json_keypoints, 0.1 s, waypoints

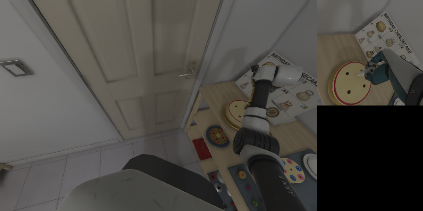R 676 -319 207, 0 -1 -100, 93 -37 0, 10, tips 15 29 124, 24 51 126, 6 56 125, -10 42 56, -22 41 51. Base. Camera 62 28 695, 55 22 -81, 37 -93 0
{"arm": {"points": [676.7, -317.9, 327.4, 662.2, -312.9, 207.4, 690.1, -324.2, 207.3], "thumb": [15.2, 28.7, 123.9], "index": [23.8, 51.2, 125.6], "middle": [6.3, 56.3, 125.2], "ring": [-10.0, 42.3, 56.2], "little": [-21.8, 41.5, 51.4]}, "base": [0.0, 0.0, 0.000]}

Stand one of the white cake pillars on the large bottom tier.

{"arm": {"points": [676.0, -318.7, 327.3, 666.8, -315.2, 207.3, 685.4, -322.8, 207.3], "thumb": [16.0, 39.4, 121.2], "index": [22.5, 45.2, 123.5], "middle": [5.9, 49.9, 122.3], "ring": [-10.5, 41.8, 56.7], "little": [-21.2, 40.7, 52.1]}, "base": [-1.7, 8.2, 0.030]}
